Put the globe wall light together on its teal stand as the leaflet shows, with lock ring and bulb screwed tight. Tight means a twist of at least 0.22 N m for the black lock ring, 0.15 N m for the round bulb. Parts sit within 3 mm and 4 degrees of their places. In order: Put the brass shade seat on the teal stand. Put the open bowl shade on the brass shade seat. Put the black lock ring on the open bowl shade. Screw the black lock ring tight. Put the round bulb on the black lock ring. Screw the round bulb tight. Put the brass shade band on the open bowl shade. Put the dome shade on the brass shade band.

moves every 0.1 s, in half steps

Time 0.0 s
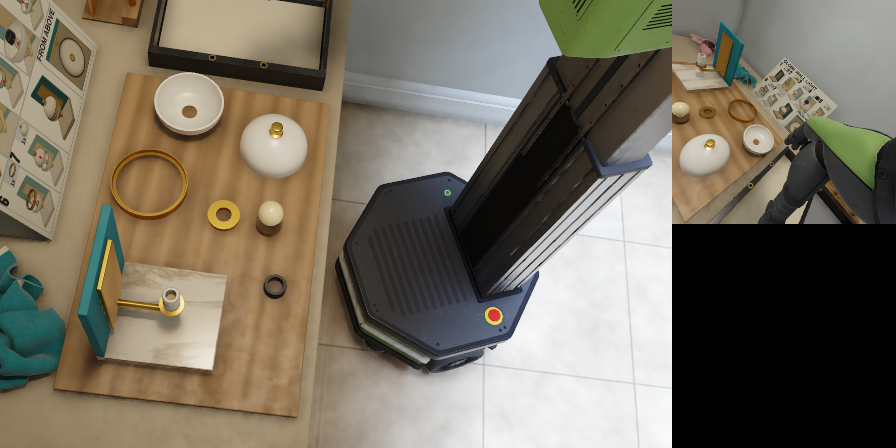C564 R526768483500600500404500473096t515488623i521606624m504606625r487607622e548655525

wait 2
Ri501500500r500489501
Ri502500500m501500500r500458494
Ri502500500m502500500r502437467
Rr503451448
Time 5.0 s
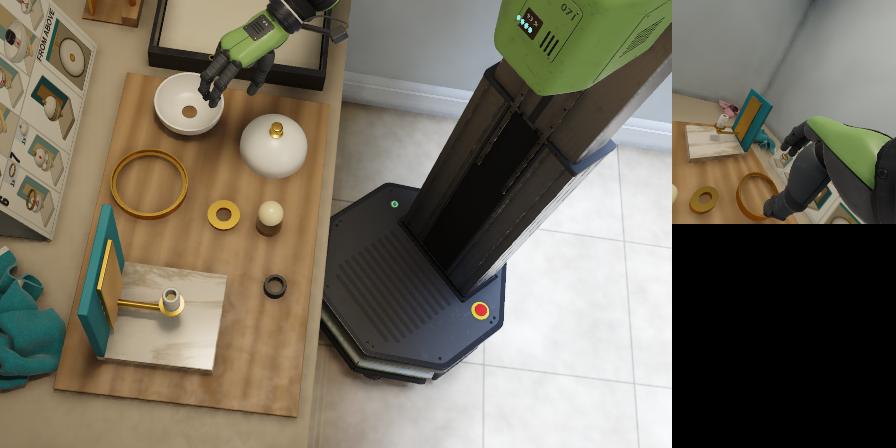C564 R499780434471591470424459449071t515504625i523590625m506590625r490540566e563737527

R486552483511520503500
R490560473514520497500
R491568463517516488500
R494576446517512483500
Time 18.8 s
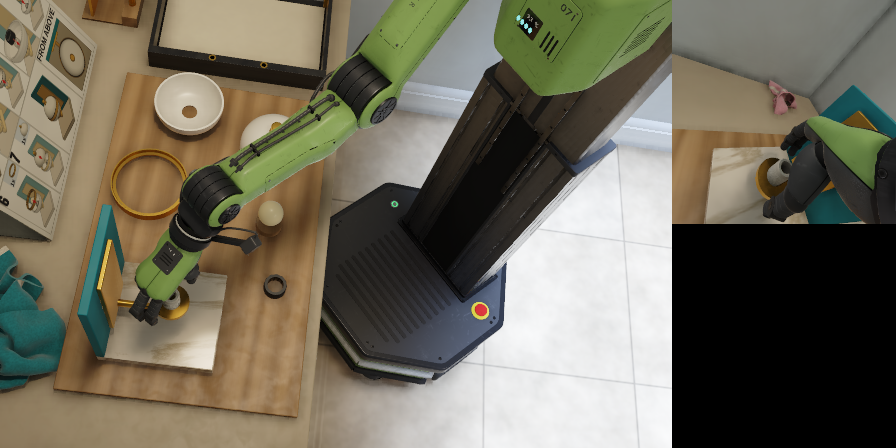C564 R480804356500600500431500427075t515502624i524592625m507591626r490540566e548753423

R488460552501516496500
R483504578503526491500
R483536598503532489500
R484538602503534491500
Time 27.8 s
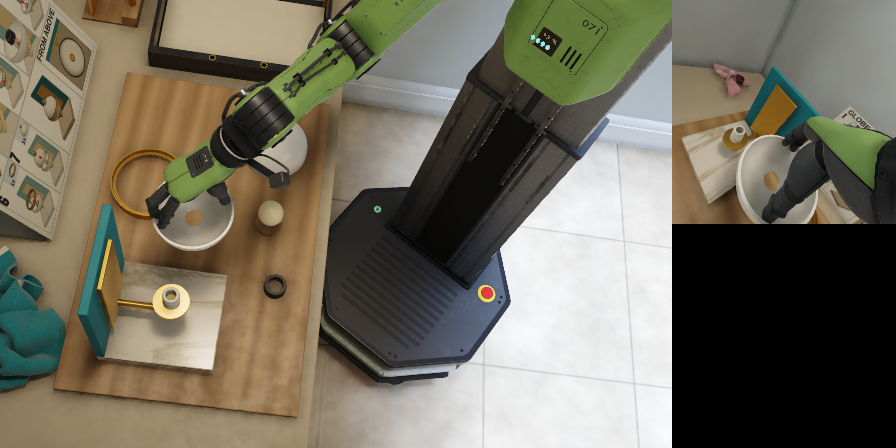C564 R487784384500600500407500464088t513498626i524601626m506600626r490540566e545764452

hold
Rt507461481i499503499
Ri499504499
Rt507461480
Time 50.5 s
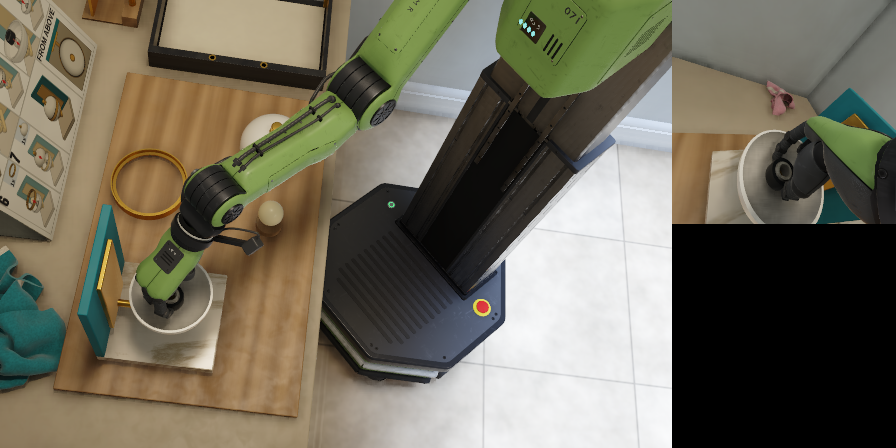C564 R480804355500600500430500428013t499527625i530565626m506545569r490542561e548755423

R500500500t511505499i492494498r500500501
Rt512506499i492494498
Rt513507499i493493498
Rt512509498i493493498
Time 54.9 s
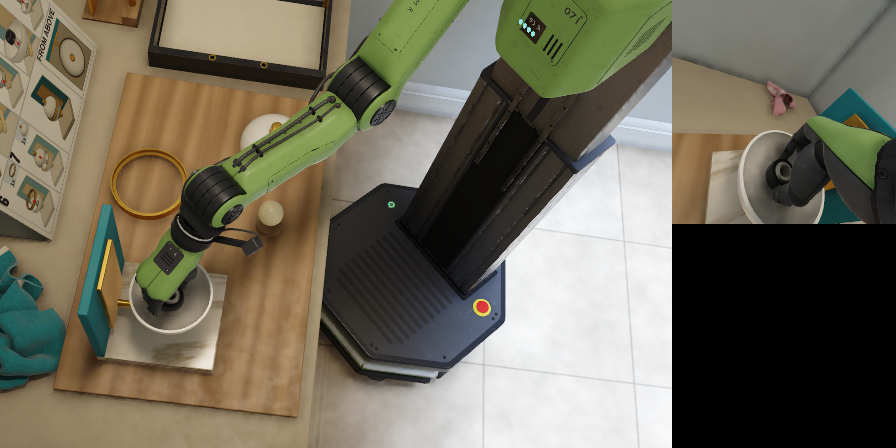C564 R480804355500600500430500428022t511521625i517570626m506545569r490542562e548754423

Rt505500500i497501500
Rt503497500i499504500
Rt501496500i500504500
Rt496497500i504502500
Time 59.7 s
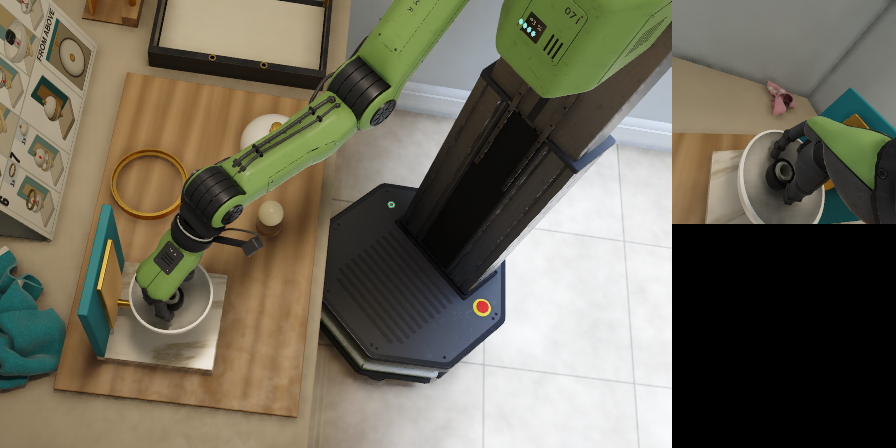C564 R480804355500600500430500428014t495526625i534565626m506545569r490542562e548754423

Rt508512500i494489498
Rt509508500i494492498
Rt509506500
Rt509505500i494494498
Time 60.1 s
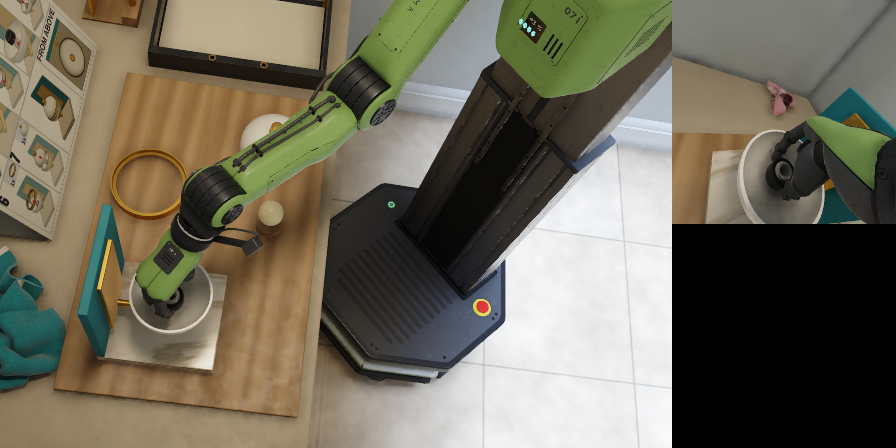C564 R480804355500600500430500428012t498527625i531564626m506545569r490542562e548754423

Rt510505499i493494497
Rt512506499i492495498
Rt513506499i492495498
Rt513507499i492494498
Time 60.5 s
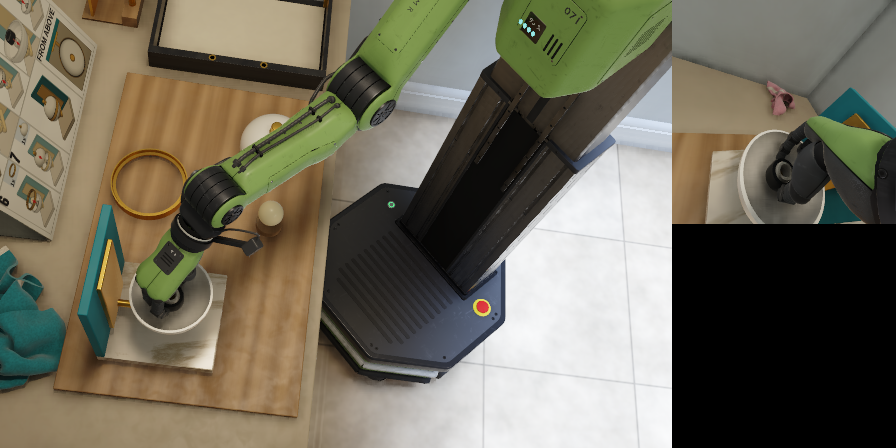C564 R480804355500600500430500428019t505522625i523568626m506545569r490542562e548754423

Rt513509498i493492498
Rt511510498i494491498
Rt506500500i496501500
Rt503498500i498503500
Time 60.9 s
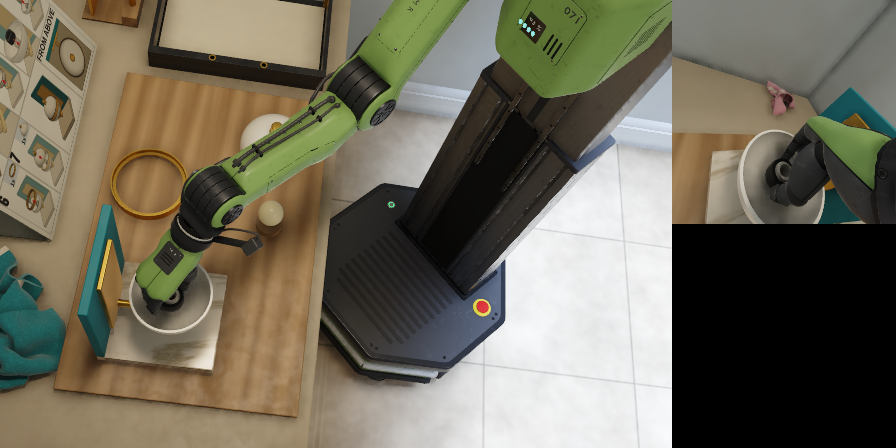C564 R480804355500600500430500428023t514520625i515571626m506545569r490542562e548754423

Rt502496500i500504500
Rt498497499i503503499
Rt490499499i509500499
Rt483504500i515496500
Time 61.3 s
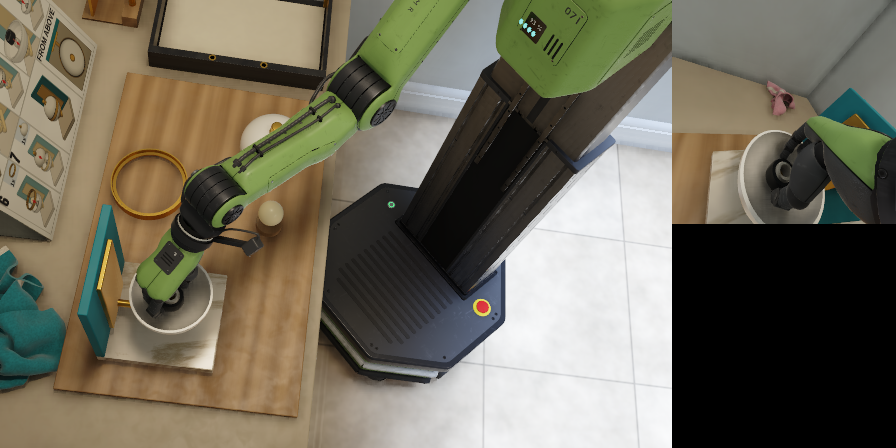C564 R480804355500600500430500428027t508517624i522574625m506545569r490542562e548754423

Rt483508500i516493500
Rt490509500i510492500
Rt499510500i501491500
Rt506511500i495490499
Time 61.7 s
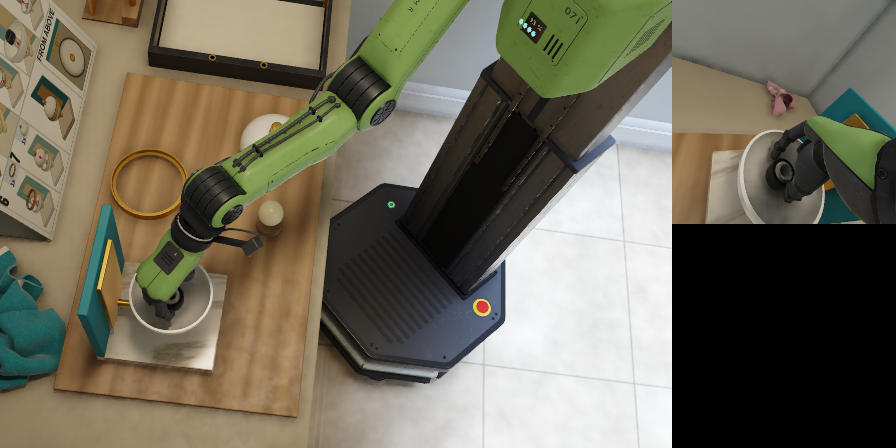C564 R480804355500600500430500428012t496527625i533564625m506545569r490542562e548754423

Rt508511500i494490498
Rt509507500i495493498
Ri495494498
Rt511505500i494494498
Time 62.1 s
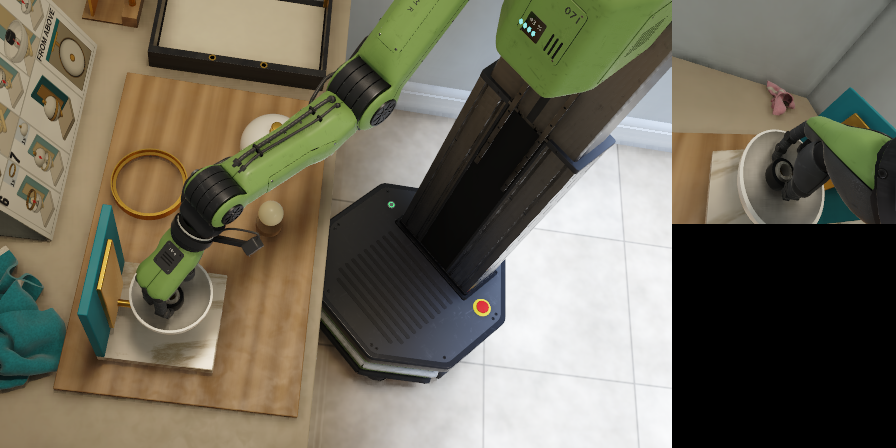C564 R480804355500600500430500428013t498527625i530564626m506545569r490542562e548754423

Rt512505499i493495498
R500500500t513506499i492495498
Rt513507498i492494497
Rt512508498i492493497
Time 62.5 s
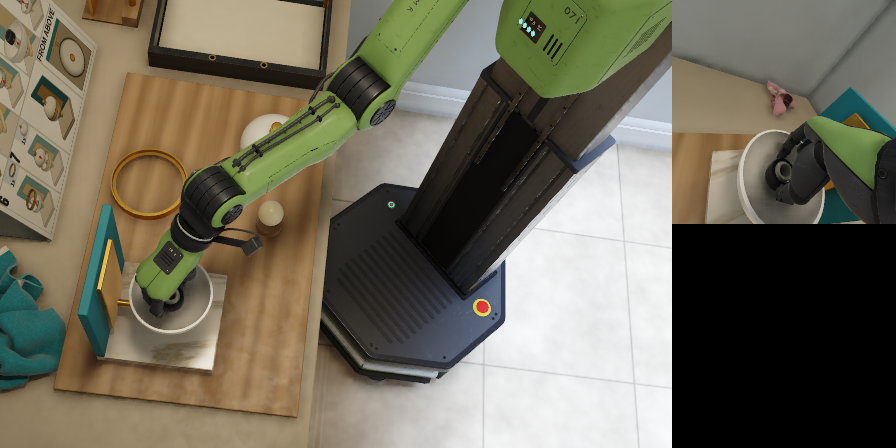C564 R480804355500600500430500428020t507522625i522569625m506545569r490542562e548754423

Rt511509498i493492498
Rt509510498i495491498
Rt503498500i497502500
Rt502496500i500505500
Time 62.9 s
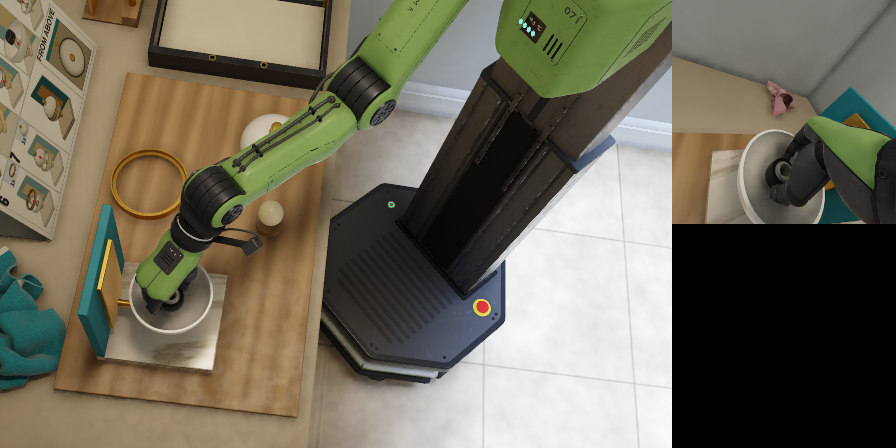C564 R480804355500600500430500428023t514520625i515571625m506545569r490542562e548754423

Rt500496500
Rt494498500i507502500
Rt486502500i513498500
Rt483506500i517493500
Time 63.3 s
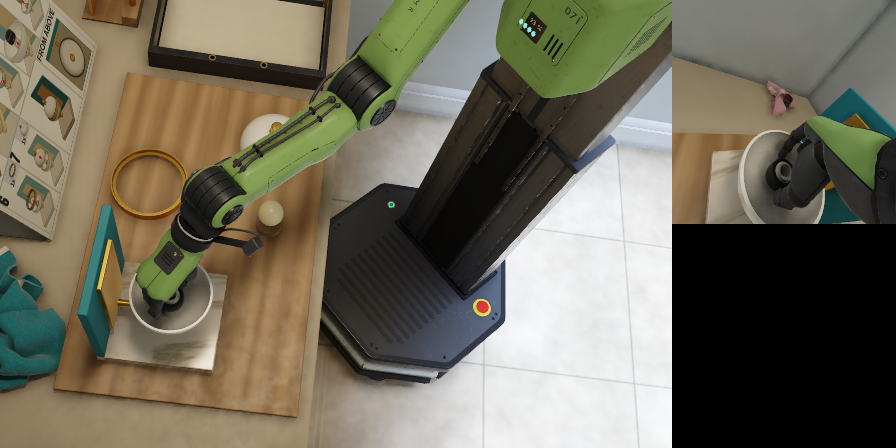C564 R480804355500600500430500428026t504518625i526573625m506545569r490542562e548754423

Rt487509500i513492500
Rt495509500i505492500
Rt503511500i497490499
Rt507511499i493489498
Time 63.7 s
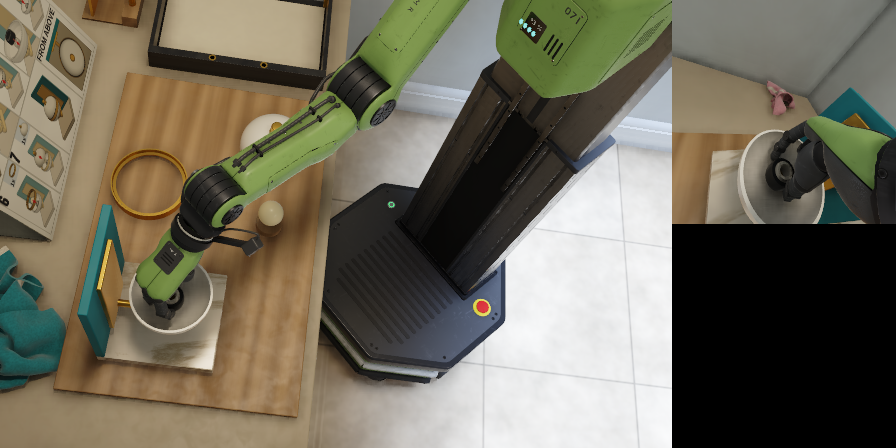C564 R480804355500600500430500428011t496528625i533563625m506545569r490542562e548754423

Rt509508500i494492498
Rt509506500i495493498
R500500500t510506500i494494498
Rt511506499i493494497
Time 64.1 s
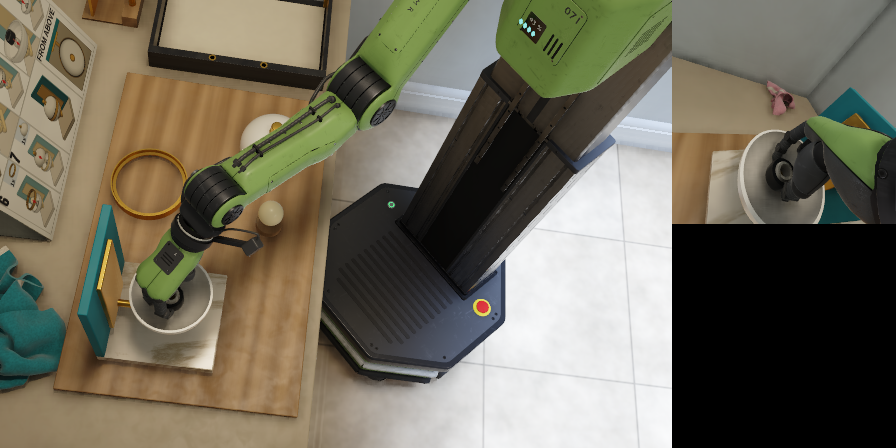C564 R480804355500600500430500428014t500525625i530565626m506545569r490542562e548754423

Rt512506499i492495498
Rt512507498i491494497
Rt513508498i492493498
Rt512509498i493492498
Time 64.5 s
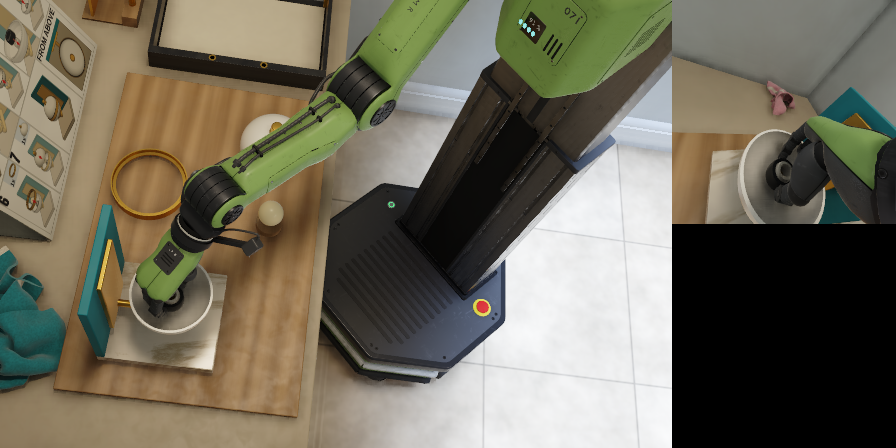C564 R480804355500600500430500428021t509521625i520570625m506545569r490542562e548754423

Rt510510498i495491498
Rt504500500i496501500
Rt502497500i499504500
Rt501496500i500504500
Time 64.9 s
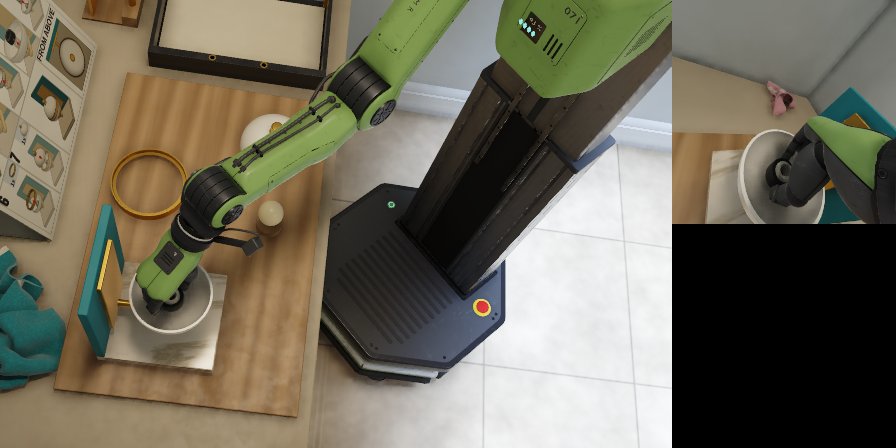C564 R480804355500600500430500428025t514519625i515573626m506545569r490542562e548755423

Rt496497500i504503500
Rt489500500i511499500
Rt483505500i516495500
Rt484508500i515492500
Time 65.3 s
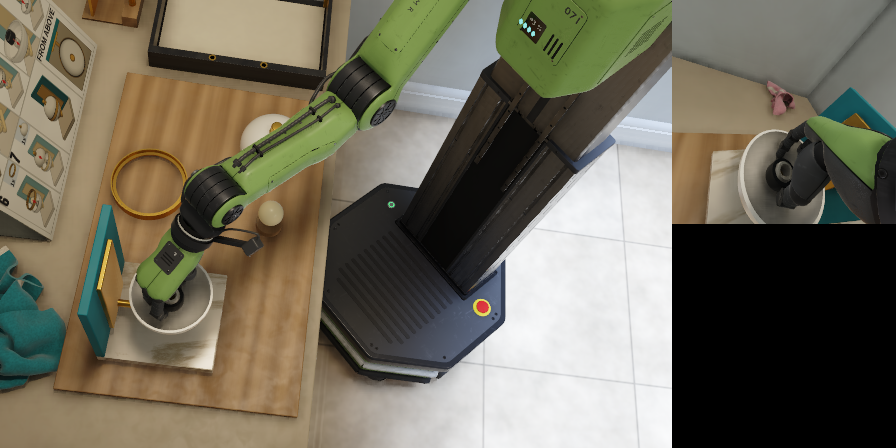C564 R480804355500600500430500428024t500520625i529571626m506545569r490542562e548754423

Rt491509499i508492499
Rt501510500i500491499
Rt507511500i495490498
Rt508510500i494490498
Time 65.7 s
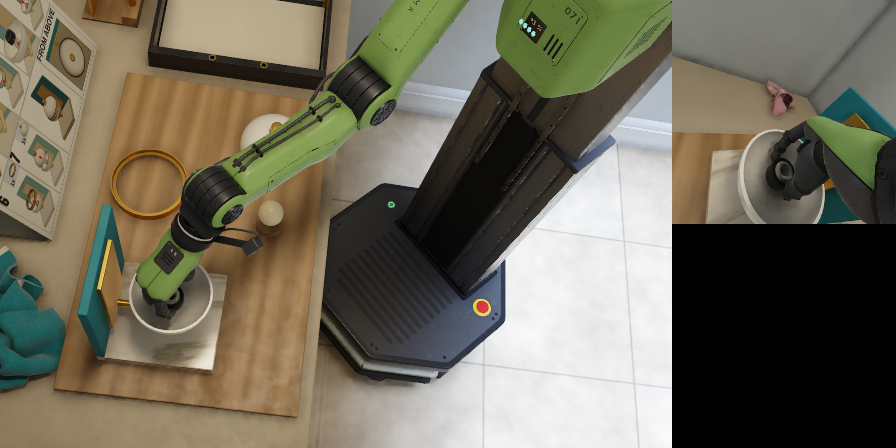C564 R480804355500600500430500428011t497528625i533563625m506545569r490542562e548754423

Rt509506500i495493498
Ri494494498
Rt510505499i493495498
Rt511505499i492495498
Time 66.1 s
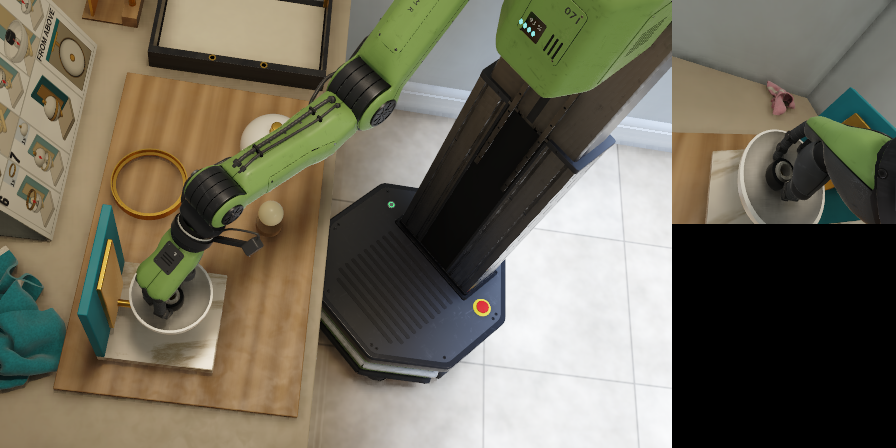C564 R480804355500600500430500428015t500526624i529566625m506545569r490542562e548754423

Rt513506499i492494498
Rt513507499i492494498
Rt512508498i492493498
Rt511510498i494492498
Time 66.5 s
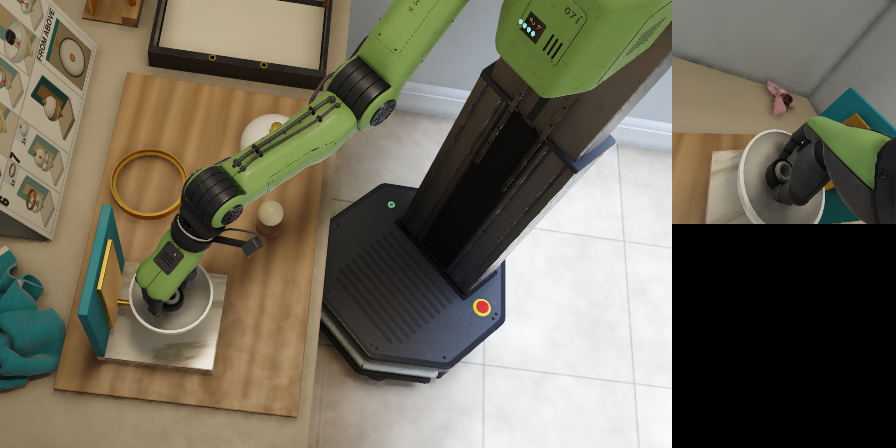C564 R480804355500600500430500428021t510521625i518570626m506545569r490542562e548754423

Ri496491498
Rt504498500i498502500
Rt502495500i499505500
Rt499496500i502504500
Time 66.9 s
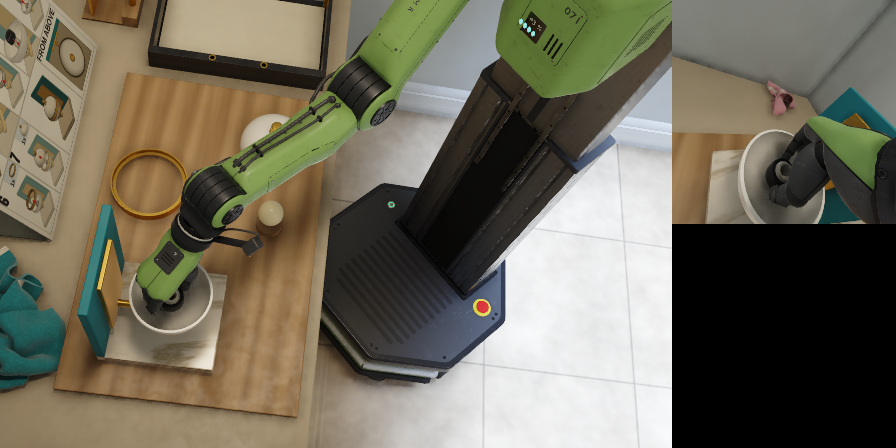C564 R480804355500600500430500428026t515518625i515574626m506545569r490542562e548754423

Rt492498500i508501500
Rt485503500i515497500
Rt482508500i516493500
Rt488509499i511492499
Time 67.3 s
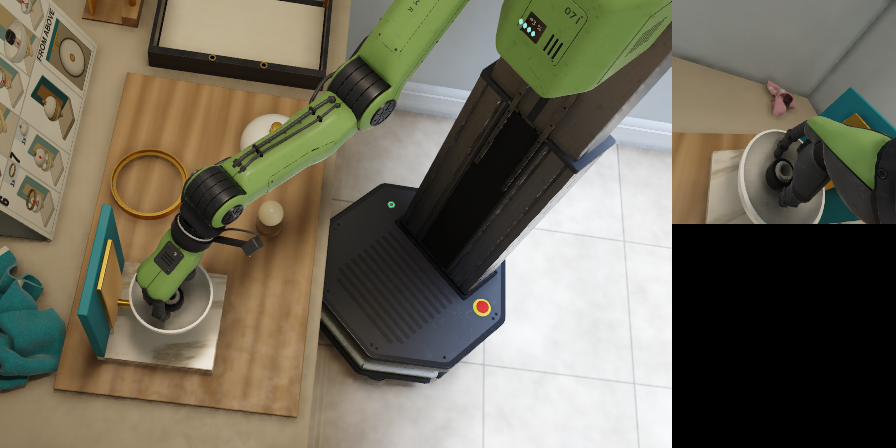C564 R480804355500600500430500428021t497521625i532570626m506545569r490542562e548754423

Rt497510499i503491499
R500500500t505511500i496490499
Rt508511500i494489498
Rt509507500i495493498
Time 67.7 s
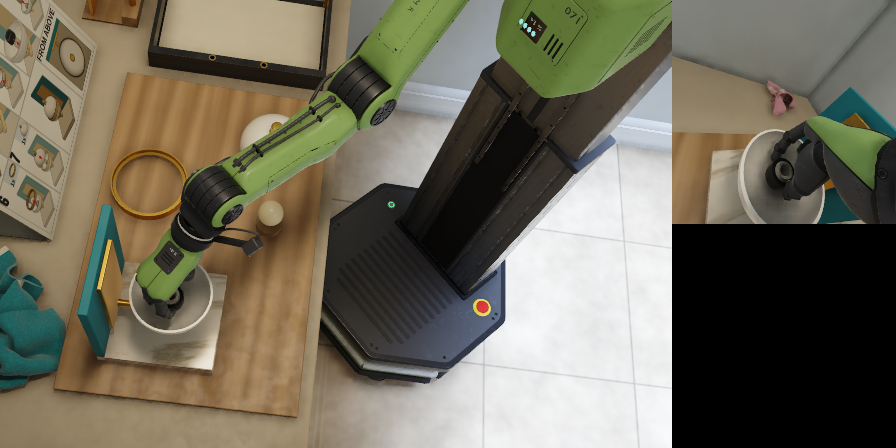C564 R480804355500600500430500428010t497528624i532563625m506545569r490542562e548754423

Rt509506500i494494498
Rt510505500i493494498
Rt511505499i493495498
Rt512506499i492495498
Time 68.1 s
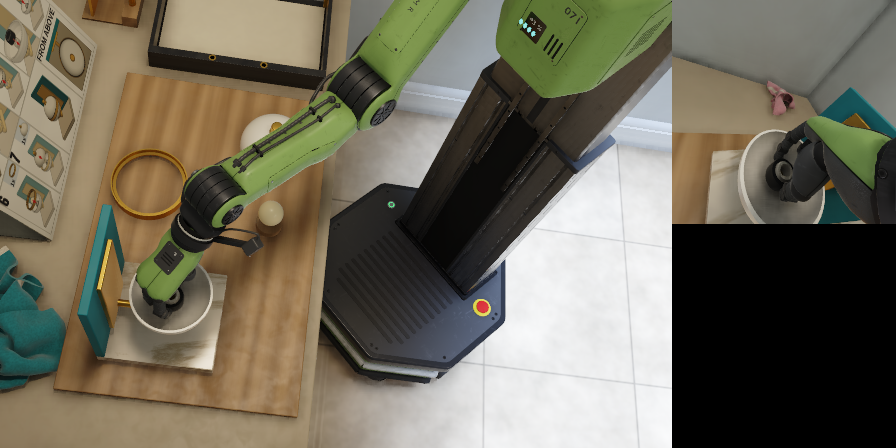C564 R480804355500600500430500428016t502525624i527566625m506545569r490542562e548754423

Rt513507499i492494498
Rt512508499i492493498
Rt511509498i493492498
Rt509510498
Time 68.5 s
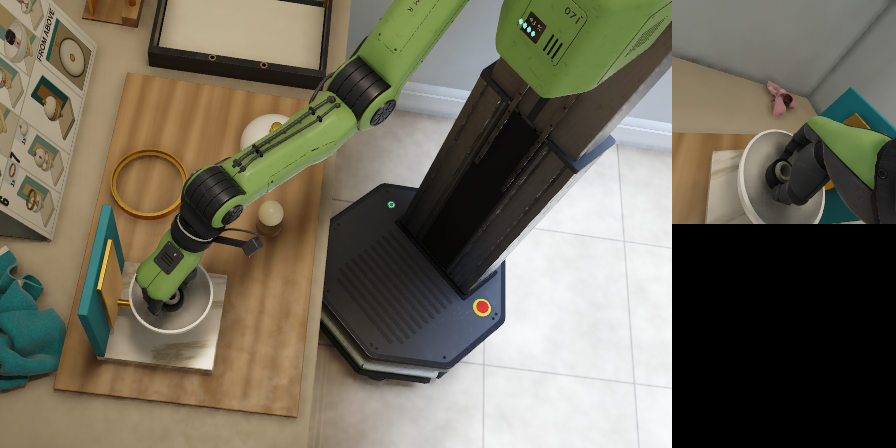C564 R480804355500600500430500428021t512521625i517570626m506545569r490542562e548754423

Rt504499499i497501499
Rt502496500i499504500
Rt501496500i500505500
R500500500t495497500i505503500
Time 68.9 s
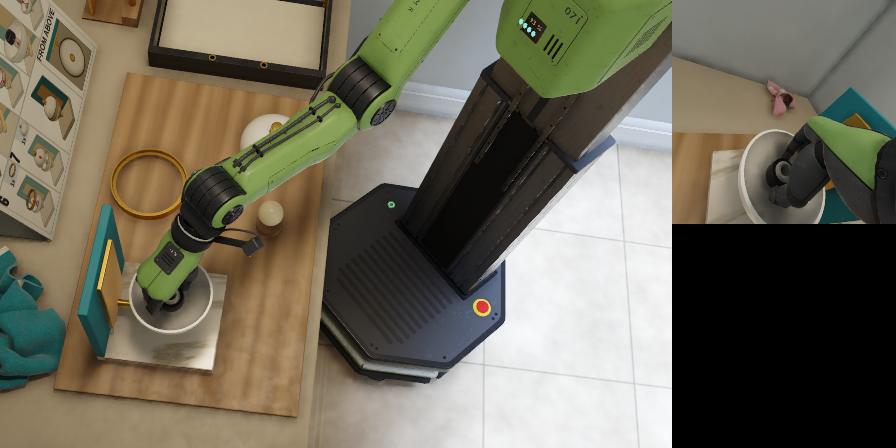C564 R480804355500600500430500428027t514518625i515574625m506545569r490542562e548754423

Rt487501500i512499500
Rt483506500i517494500
Rt485508500i515492500
Rt494509500i507492500
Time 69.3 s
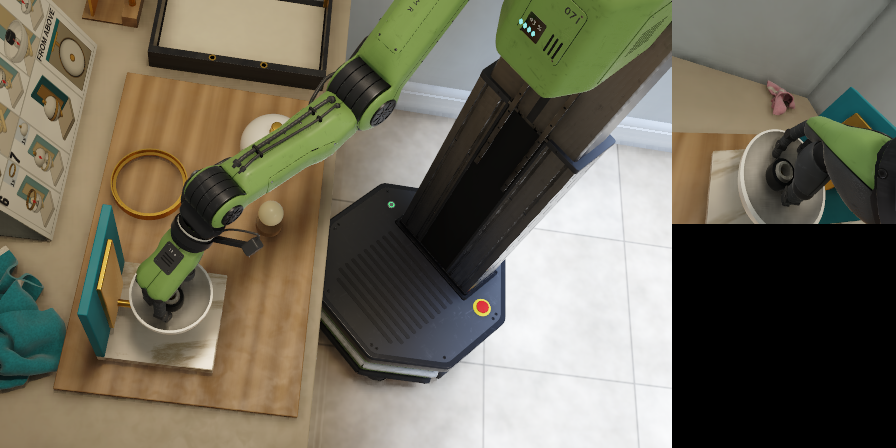C564 R480804355500600500430500428019t495523625i534568626m506545569r490542562e548754423

Rt502510500i498490499
Rt507512500i493489498
Rt509508500
Ri495493498
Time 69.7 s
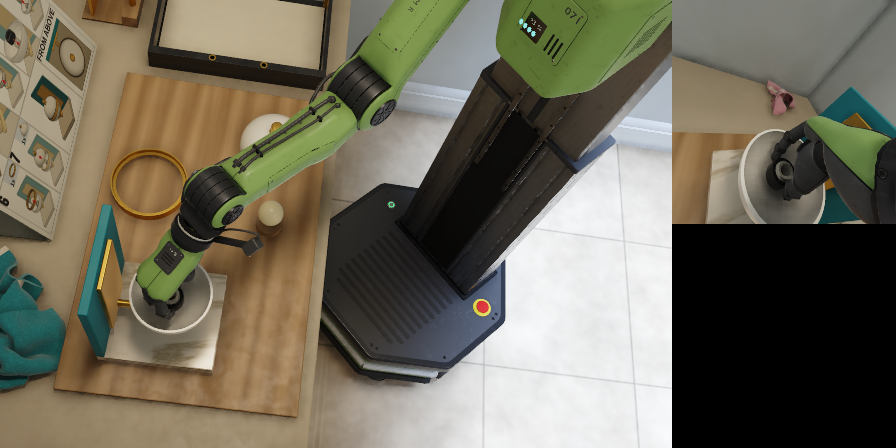C564 R480804355500600500430500428012t497528625i532564625m506545569r490542562e548754423

Rt509506500i494494498
Rt511506499i493494498
Rt512506499i492495498
Rt513507498i492494497
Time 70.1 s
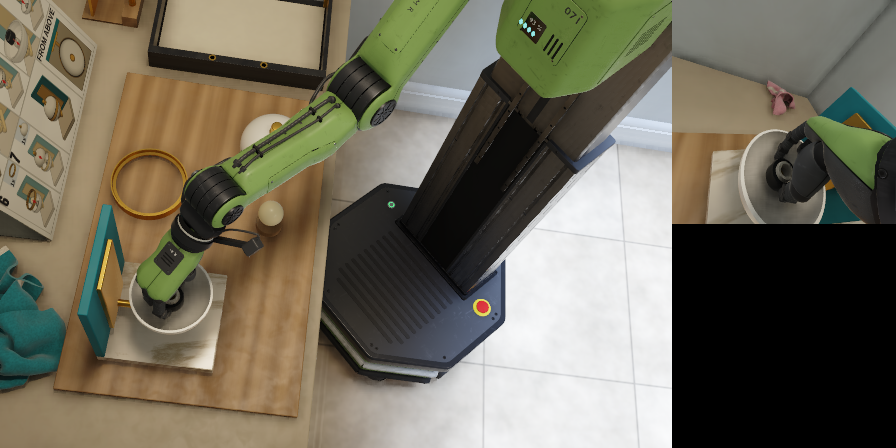C564 R480804355500600500430500428018t503523625i526567626m506545569r490542562e548754423

Rt513508498i492493497
Rt512509498i493492498
Rt510510498i494491498
Rt505500500i496501500
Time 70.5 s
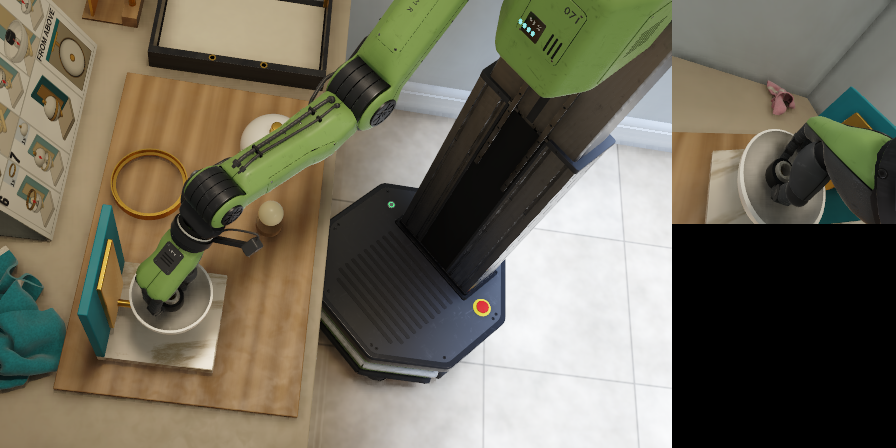C564 R480804355500600500430500428022t513521625i516570625m506545569r490542562e548754423

Rt503498500i498503500
Rt501496500i499505500
Rt498497500i503503500
Rt490500500i509500500
